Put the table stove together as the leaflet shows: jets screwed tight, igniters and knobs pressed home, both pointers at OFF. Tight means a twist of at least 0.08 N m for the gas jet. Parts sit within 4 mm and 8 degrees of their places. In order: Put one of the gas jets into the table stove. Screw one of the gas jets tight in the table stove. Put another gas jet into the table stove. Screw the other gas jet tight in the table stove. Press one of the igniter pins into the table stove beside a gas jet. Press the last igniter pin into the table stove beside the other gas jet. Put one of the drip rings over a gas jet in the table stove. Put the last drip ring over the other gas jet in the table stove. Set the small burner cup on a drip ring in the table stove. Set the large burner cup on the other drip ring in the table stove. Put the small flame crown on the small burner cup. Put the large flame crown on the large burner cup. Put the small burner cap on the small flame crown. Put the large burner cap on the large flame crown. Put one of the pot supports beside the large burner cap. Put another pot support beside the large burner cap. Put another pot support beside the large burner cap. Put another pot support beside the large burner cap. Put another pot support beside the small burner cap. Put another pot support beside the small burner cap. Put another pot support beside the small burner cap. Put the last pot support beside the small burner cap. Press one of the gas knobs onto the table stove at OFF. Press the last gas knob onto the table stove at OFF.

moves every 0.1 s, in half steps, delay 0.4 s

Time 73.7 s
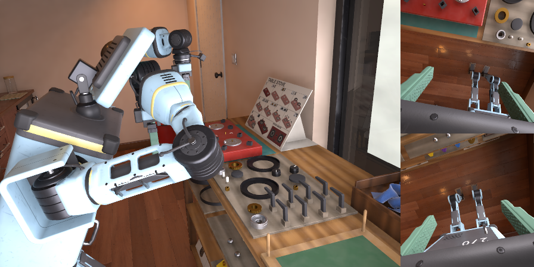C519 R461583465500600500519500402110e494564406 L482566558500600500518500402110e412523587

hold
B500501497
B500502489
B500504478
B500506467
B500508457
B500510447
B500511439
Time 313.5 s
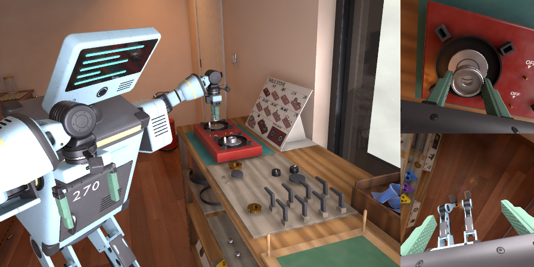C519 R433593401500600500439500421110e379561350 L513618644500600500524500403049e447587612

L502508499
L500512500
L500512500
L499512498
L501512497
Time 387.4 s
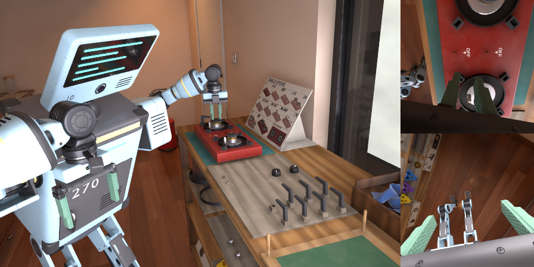C519 R433593401500600500439500421110e378558351 L514606601500600502600500493024e446584613

L523500434500540500500
L523502432500540500500
L523502432500538500500
L523502432500538500500
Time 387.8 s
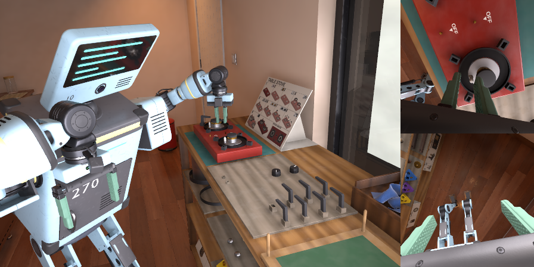C519 R433593401500600500439500421110e378558351 L519607587501600503594500465024e455584612

L525502432499538498500
L525502434499538498500e557504480
L525502434500538500500
L525502432500538500500
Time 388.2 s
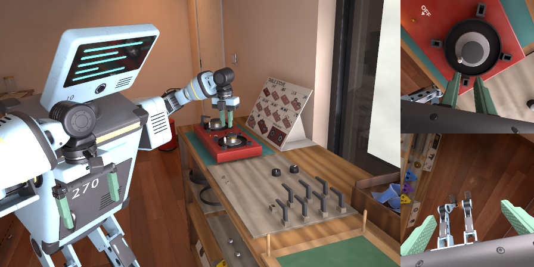C519 R433593401500600500439500421110e378558351 L524607573502600503580500439024e465583609

L524502430500538500500
L525500432499538498500
L525500432499538498500
L525502434500540500500
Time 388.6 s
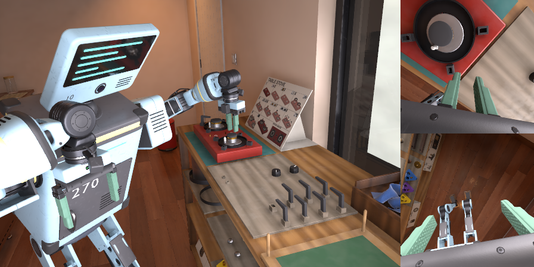C519 R433593401500600500439500421110e378558351 L529608558503600502559500419024e478583605

L525502434500540500500
L525500434499538498500
L523500434499538498500
L523500432499538498500
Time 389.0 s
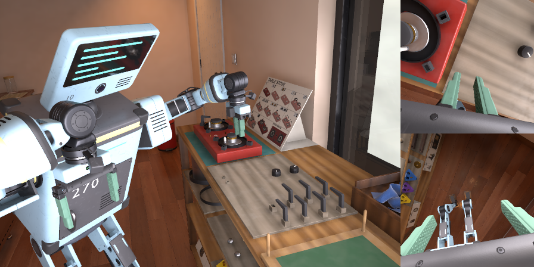C519 R433593401500600500439500421110e378558351 L534608543504600501534500406024e489580598

L523500432499538498500
L523500432500538500500
Re501500502 L523500434500538500500e538480452
L525500434499538498500
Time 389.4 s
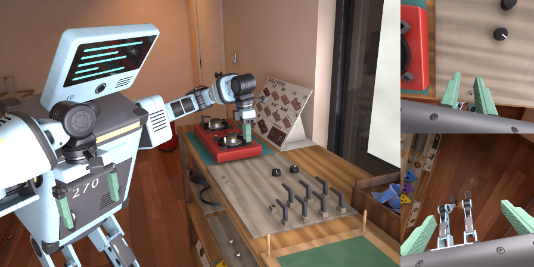C519 R433593401500600500439500421110e378558351 L540608529505600500505500400024e499578589

L525500434499540498500
L523504434499540498500e527476452
L523504434499538498500
L523502434499538498500
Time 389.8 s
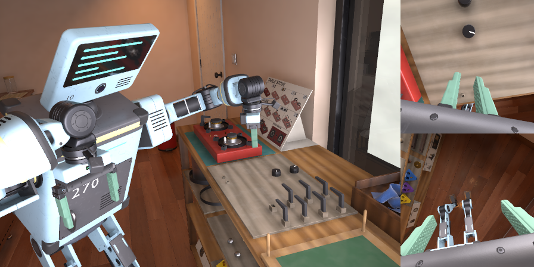C519 R433593401500600500439500421110e378558351 L545608515505600499477500403024e508574579

L523502432498538501500
L523502432498538501500
L520500431499538498500
L521500433499538498500e523498439
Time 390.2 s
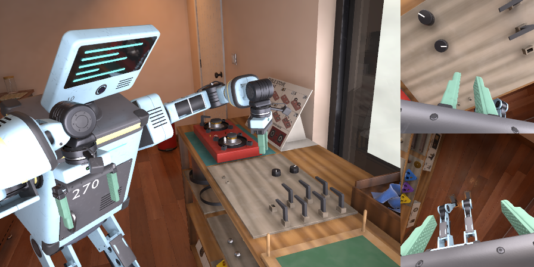C519 R433593401500600500439500421110e378558351 L550608500505600497449500414024e514569567

L521500433499538498500
L523502434497538499500
L521506435497538499500
L521518439499538498500
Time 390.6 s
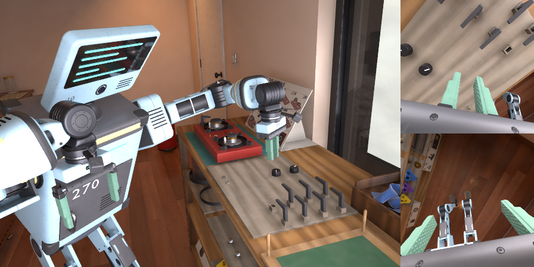C519 R433593401500600500439500421110e378558351 L554609486504600496427500432024e519567554

L518534449499538498500
L511552466497530499500
L504562486497520499500e504514494
L501552496499512498500
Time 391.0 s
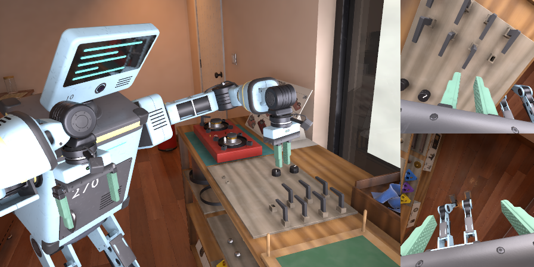C519 R433593401500600500439500421110e378558351 L559610471503600493411499455024e522567541

L500532500500508500500
L499512498
hold
hold
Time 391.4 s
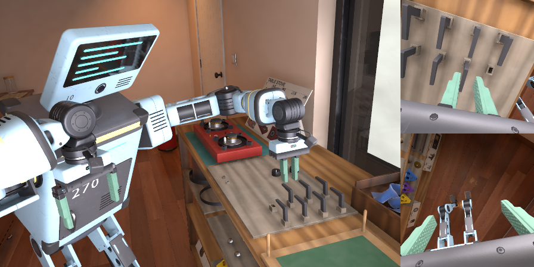C519 R433593401500600500439500421110e378559351 L561621465502600493403500474024e523570537

hold
L500506500
L502512499
L504520499
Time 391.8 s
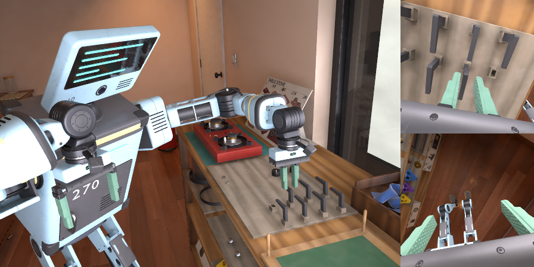C519 R433593401500600500439500421110e378559351 L561624465501600492403500476024e523570537

L504526499
L502530499e499498498
L502528499
L503524497
L502526499
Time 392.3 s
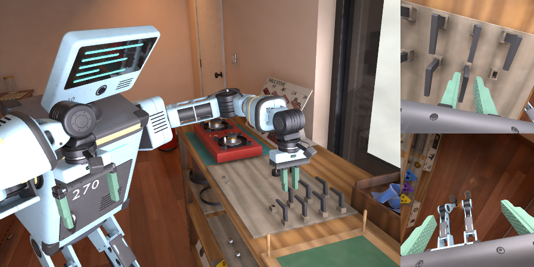C519 R433593401500600500439500421110e378559351 L562627465501600492403500476024e524572537

L502514499
L500508500
hold
hold
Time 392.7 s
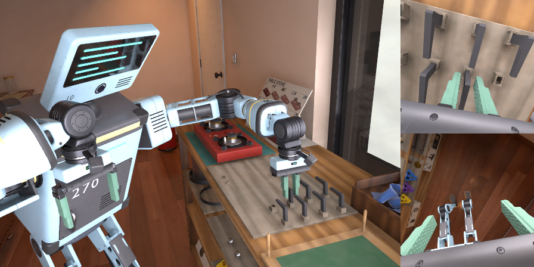C519 R433593401500600500439500421110e378558351 L562633465501600492403500476024e524572536

L500500500
hold
hold
hold
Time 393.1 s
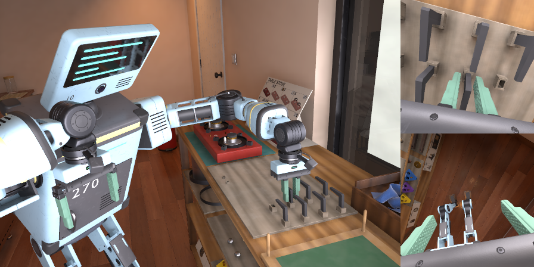C519 R433593401500600500439500421110e378558351 L562635465501600492403500476024e524573536

L500500500500500500476
hold
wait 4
Re504508501 L498480501e500502506
L498458505
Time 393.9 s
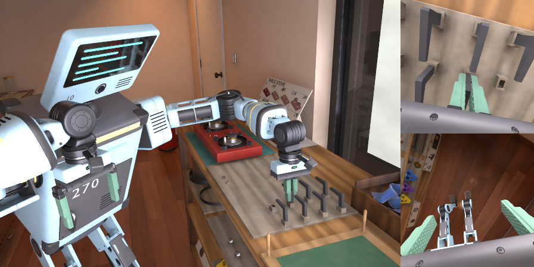C519 R433593401500600500439500421110e378558351 L562635465501600492403500476008e524573536

L494434524500490500500
L490416544502482499500
L490420561504474501500
L489428570505470502500
L487436577503468503500
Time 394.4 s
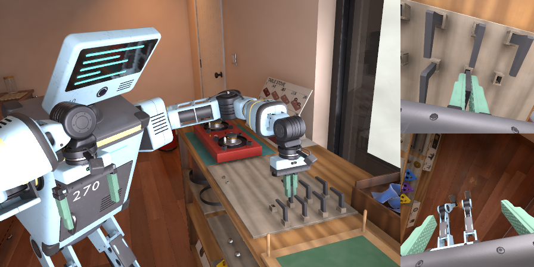C519 R433593400500600500439500421110e378559351 L562626466502600492404500474008e523570538

L485444584503466503500
L484466591503466503500e477506572
L479486597503466501500
L481498600501466502500
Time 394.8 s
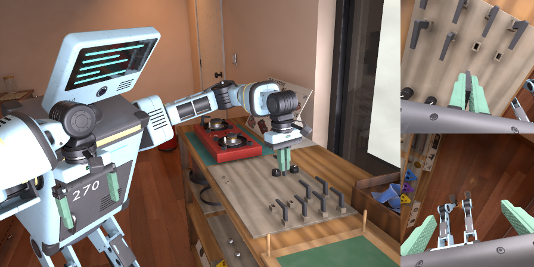C519 R433593401500600500439500421110e378559351 L559611481503600495411500454008e520564550

L481498602501466502500
L479498603501466502500
L481498600501466502500
L480500598503468501500
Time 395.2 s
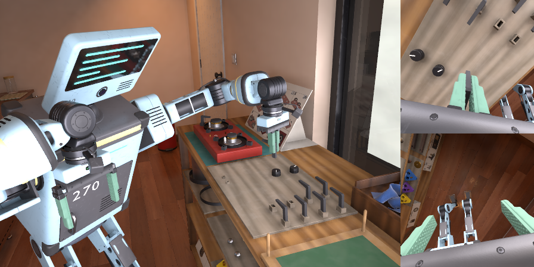C519 R433593401500600500439500421110e378559351 L555606501503600497426500433008e514567567

L479502597503468501500
L479500597500466500500
L481498596500466500500
L483498589501470502500
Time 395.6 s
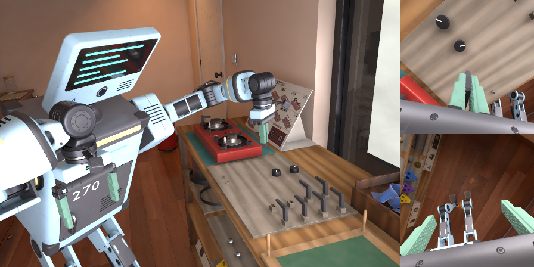C519 R433593401500600500439500421110e378559351 L551606523503600498445500417008e505574583

L483500583501474502500
Re501500502 L485500577503476501500e460518531
L486500575503476501500e458504532
Re498496501 L485500577503474501500e454496531
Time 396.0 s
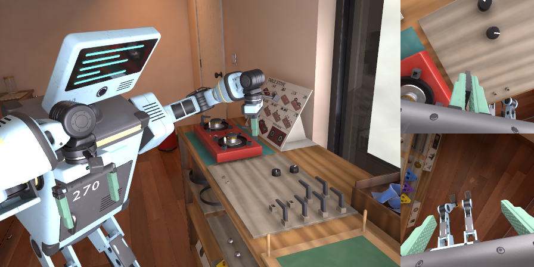C519 R433593401500600500439500421110e378559351 L547606543503600498466499406008e495583593

Re498498501 L485500584500472500500e448498531
L484502593500470500500e445500530
Re498496501 L481500602500466500500e444500528
Re502504499 L479500603500466500500e444498526
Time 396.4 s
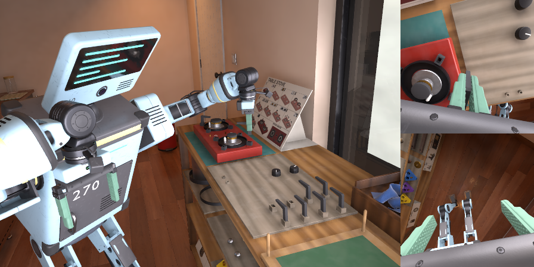C519 R433593401500600500439500421110e378559351 L544606560503600499484500401008e486585600

L479502601501466502500
L481498600501466502500e457496515
L482498600500468500500
L482498598500468500500
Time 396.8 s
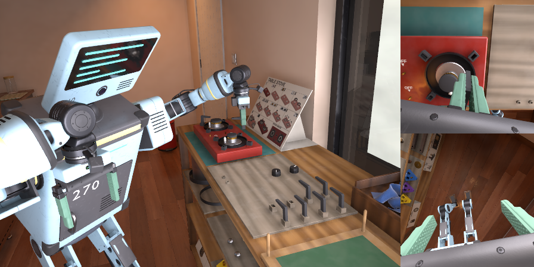C519 R433593401500600500439500421110e378559351 L540606581502600499508499400008e474585606

L482498598500466500500e472492510
L480500598503466501500
L482500600503466501500
L482502600501466502500
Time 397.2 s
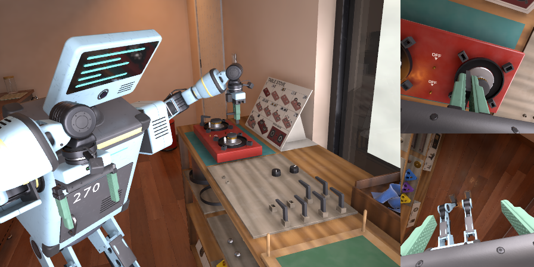C519 R433593401500600500439500421110e378560351 L536606602502600499532499405008e466585609

L482500600500468500500
L482500600502468499500
L483500602502466499500
L485500601502466499500e535486490
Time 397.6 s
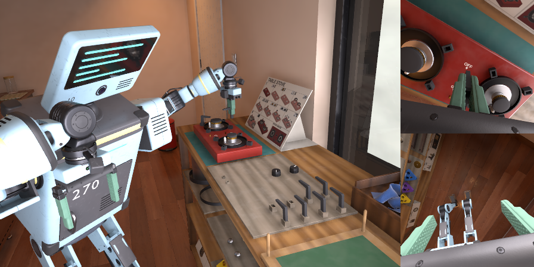C519 R433593401500600500439500421110e378559351 L532606624501600500555499417008e463583610

L486502586501472502500
L491504558501480502500e538492487
L494502543503486501500
L497500539502488499500e533488484
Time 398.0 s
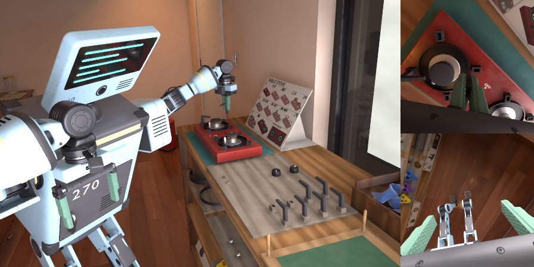C519 R433593401500600500439500421110e378559351 L528606646501600500574499433008e466580609

L495500540502488499500e543486478
L496520529500490500500
L499548520501494502500
L500552513503496501500
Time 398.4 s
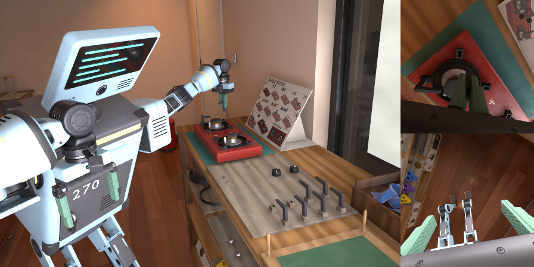C519 R433593401500600500439500421110e378559351 L526606657501600500582499443008e474578606

L499538504
L500522500
L499508498
hold
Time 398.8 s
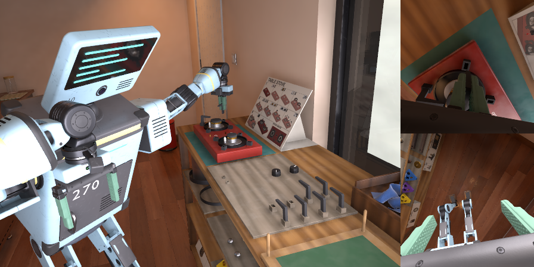C519 R433593401500600500439500421110e378559351 L525614662500600500585500448008e478580604

hold
hold
L500502500
L497504499
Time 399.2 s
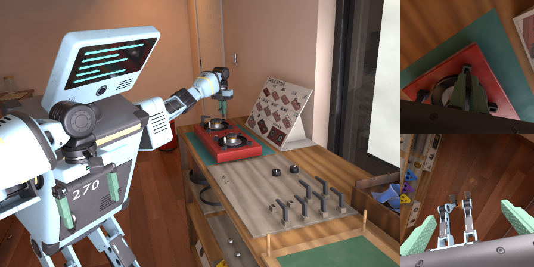C519 R433593401500600500439500421110e378559351 L525617662500600500585500448008e476582605

L496506499
L496506499
L497508499
L500508500
L500508500
L500508500
